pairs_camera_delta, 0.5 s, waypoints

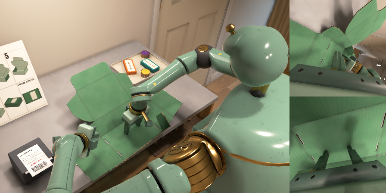R -53 132 1250, -19 66 73, -69 44 -57, 60. L -185 145 1103, 25 -7 97, 28 -95 -14, 0. Base. Camera 954, 8 -74 -67

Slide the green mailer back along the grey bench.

R: position x=+46 y=+2 z=+13 rotation rx=-0.4 ry=+0.3 rz=-0.1 | L: position x=+0 y=-1 z=+1 rotation rx=-0.1 ry=+0.0 rz=+0.0 | base forward=+0 left=+0 turn_left=+0.0
